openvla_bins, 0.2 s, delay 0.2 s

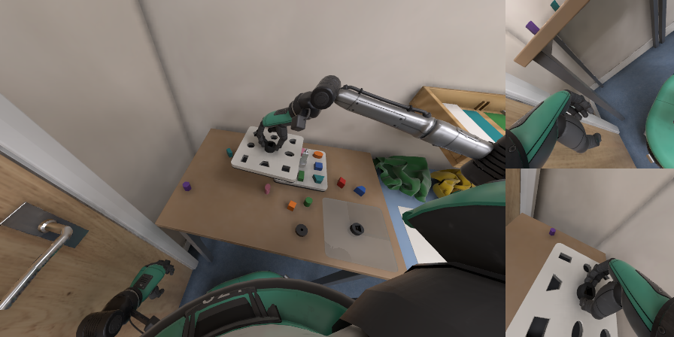R 58 -77 543, -2 63 78, -86 -40 30, 28, tips 15 26 124, 23 69 125, 5 69 125, -10 43 56, -22 41 51. L -303 392 585, -3 63 78, -21 76 -62, 40, tips 15 -19 125, 21 -74 125, 4 -74 125, -12 -75 122, -27 -77 109. Base. Camera 1352, 2 -63 -78

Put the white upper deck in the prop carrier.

139 123 128 127 146 151 35 128 128 128 128 128 128 128 128 128 128 128 128 128 128 128 128 128 128 128 128 128 107 128 128 128 128 128 128 128 128 128 128 128 128 128 128 128 128 128 128
